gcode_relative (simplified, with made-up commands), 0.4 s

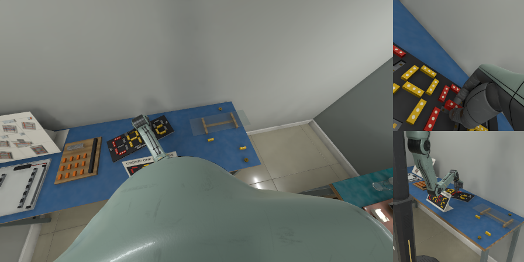R 669 207 57, -1 -2 -100, 97 22 -1, 1, tips 20 40 149, 22 69 151, 8 53 80, -13 50 72. Base. Camera 95 -18 863, 50 -14 -86, -26 -96 0

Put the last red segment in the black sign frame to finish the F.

G91 G1 X0.6 Y-0.8 Z-12.2 A0.0 B0.0 C0.0 S0.0
M100 (thumb) 1.2 0.7 -0.5
M100 (ring) 0.0 1.0 -0.9
